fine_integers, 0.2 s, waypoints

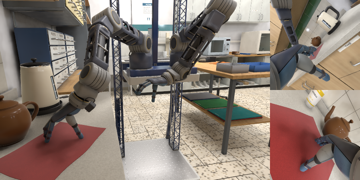R 753 -507 11, 0 -2 -100, -2 -100 2, 81, tips 13 -11 103, 18 89 104, 3 90 105, -11 90 102. L 537 -188 62, 14 -51 -85, -22 82 -53, 81, tips 13 10 103, 18 -89 104, 3 -89 105, -11 -90 102. Camera 1283 -373 293, -95 18 -25, 19 98 -2
75317,-50664,1133,31245,-324,39,8060,1294,-1094,10312,1774,8900,10427,345,9029,10500,-1052,8991,10217,53700,-18758,6194,-3927,29201,-8413,8060,1260,1029,10332,1774,-8900,10427,336,-8949,10526,-1055,-9012,10209

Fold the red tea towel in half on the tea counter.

72954,-48561,917,31224,1228,25,8060,1251,-1032,10330,1776,8896,10428,329,8961,10529,-1056,8988,10219,53753,-18728,6141,-4074,29272,-8313,8060,1259,1026,10333,1776,-8897,10428,336,-8946,10526,-1057,-9014,10208
